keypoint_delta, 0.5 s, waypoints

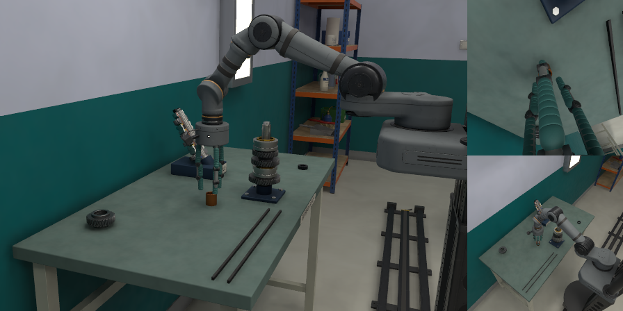R -58 457 1377, 0 100 0, 99 0 -17, 53. Base. Camera 516, 1 25 97, 100 -2 0

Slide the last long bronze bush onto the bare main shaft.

R499516500500500500500500500
